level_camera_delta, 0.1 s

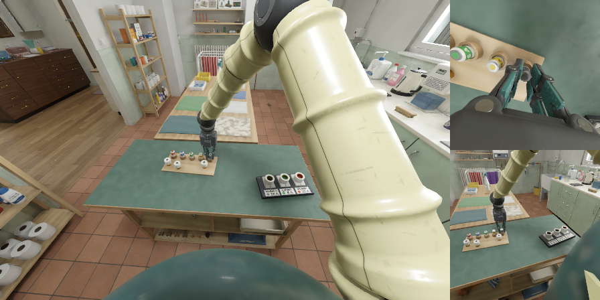R -82 586 599, 0 100 0, 100 0 -6, 18. Camera 645, 0 68 73, 100 0 0

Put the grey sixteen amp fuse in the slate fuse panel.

R500496500500500500492
